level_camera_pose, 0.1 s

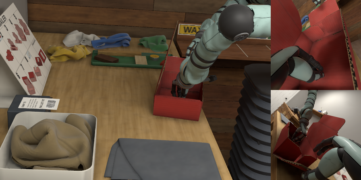R 268 544 1587, -31 82 -48, -44 -57 -70, 52, tips 12 7 104, 18 72 105, 4 71 105. L 202 618 1348, 8 99 14, 44 9 -89, 0, tips 13 -31 105, 18 -42 105, 3 -42 105. Base. Camera 645, 3 40 92, 100 -7 0
R567636647469582452456443430052t500500500i500500500m500500500 L551654587508599514544509411000t500500500i500500500m500500500 B500500500

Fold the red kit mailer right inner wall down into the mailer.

Rt500501500m500500501 L550656587t500496500
